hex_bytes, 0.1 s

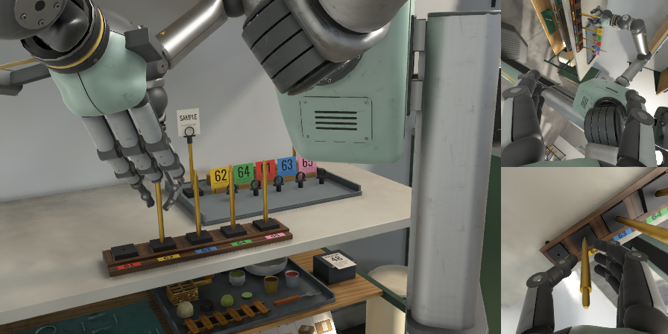R -224 389 1139, 0 100 0, 100 0 -9, 25, tips 0 -20 145, 23 23 147, 0 23 147, -23 22 146. L -109 77 537, 17 47 87, -9 -87 49, 126, tips 0 76 145, 23 -74 147, 0 -74 147, -23 -74 147. Base. Camera 527, -1 27 96, 100 3 0

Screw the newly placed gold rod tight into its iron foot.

8008008007FE7FF573CDA800800800800800800800800800800800800800800800800800800000800800800800800800800800800800800800800800800
